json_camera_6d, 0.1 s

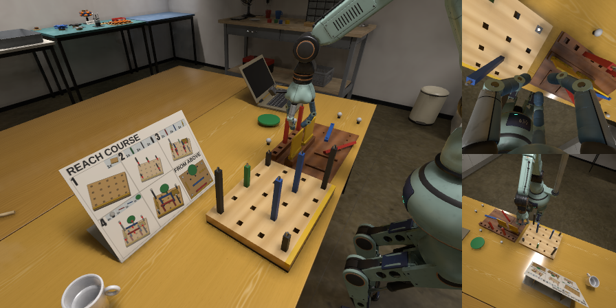R 227 -107 876, 2 81 59, 59 -48 65, 32, tips 0 -24 146, 21 12 146, -21 12 146. Base. Camera 1373, -1 -81 -58
{"arm": {"position": [0.227, -0.107, 0.876], "rotation": [-0.805, -0.334, 0.490, 0.593, -0.482, 0.645], "gripper": 0.032, "thumb": [0.000, -0.024, 0.146], "index": [0.021, 0.012, 0.146], "middle": [-0.021, 0.012, 0.146]}, "base": [0.000, 0.000, 0.000]}

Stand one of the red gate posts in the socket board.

{"arm": {"position": [0.231, -0.132, 0.918], "rotation": [-0.805, -0.339, 0.487, 0.593, -0.486, 0.642], "gripper": 0.033, "thumb": [0.000, -0.024, 0.147], "index": [0.021, 0.012, 0.147], "middle": [-0.022, 0.012, 0.146]}, "base": [0.000, 0.000, 0.000]}
